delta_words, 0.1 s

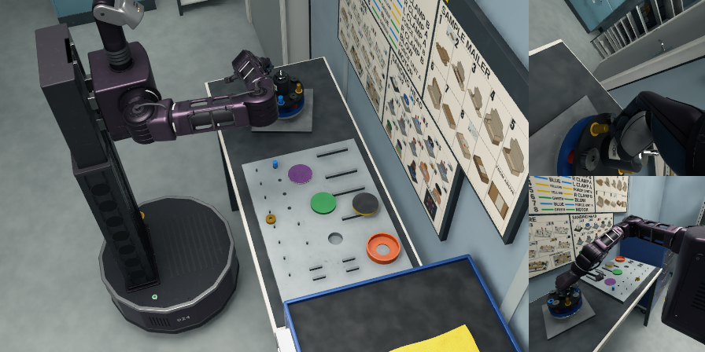R -95 1433 1532, 34 94 2, -2 -2 100, 0, tips 18 37 68, 14 40 105, 5 36 63, -8 33 56, -18 32 50. Base. Camera 1577, -5 78 62, 100 7 0

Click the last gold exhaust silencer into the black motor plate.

R left 1 up 2 away 1t501500500i500501500m500500501r500500500l500500500
